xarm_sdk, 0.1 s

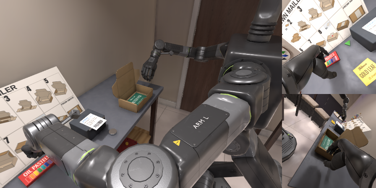R 471 -194 899, 0 14 -99, 2 99 14, 29, tips 15 25 124, 21 69 125, 4 69 125, -13 70 122, -27 72 109. L 541 489 876, -1 -1 -100, -100 4 1, 46, tips 15 -5 125, 15 -88 126, 6 -44 74, -10 -40 66, -21 -39 60. Base. Camera 97 631 1364, 40 -74 -55, -88 -48 1
right.set_servo_cartesian([471.5, -193.9, 899.1, 172.1, 0.0, 178.9])
right.set_gripper_position(260)
right.move_thumb(15.0, 24.8, 124.3)
right.move_index(21.1, 69.0, 125.4)
right.move_middle(4.4, 69.1, 125.4)
right.move_ring(-12.7, 69.6, 121.7)
right.move_little(-27.0, 71.7, 108.9)
left.set_servo_cartesian([540.7, 489.4, 875.7, 179.5, -0.5, -92.6])
left.set_gripper_position(410)
left.move_thumb(15.2, -4.6, 124.7)
left.move_index(14.9, -88.2, 125.5)
left.move_middle(6.1, -43.6, 74.2)
left.move_ring(-10.2, -40.3, 66.4)
left.move_little(-21.3, -39.2, 60.0)
base.move(0.0, 0.0, 0.0)

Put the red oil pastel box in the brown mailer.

right.set_servo_cartesian([471.7, -194.1, 898.9, 172.1, 0.0, 178.9])
right.set_gripper_position(258)
right.move_thumb(15.3, 24.9, 124.0)
right.move_index(21.1, 68.9, 125.4)
right.move_middle(4.4, 69.1, 125.3)
right.move_ring(-12.6, 69.9, 121.7)
right.move_little(-27.0, 71.9, 108.9)
left.set_servo_cartesian([576.9, 520.0, 855.9, 179.8, -0.1, -92.5])
left.set_gripper_position(409)
left.move_index(14.9, -88.4, 125.5)
left.move_middle(6.1, -43.6, 74.3)
left.move_ring(-10.1, -40.3, 66.5)
left.move_little(-21.2, -39.2, 60.1)
base.move(0.0, 0.1, 0.0)
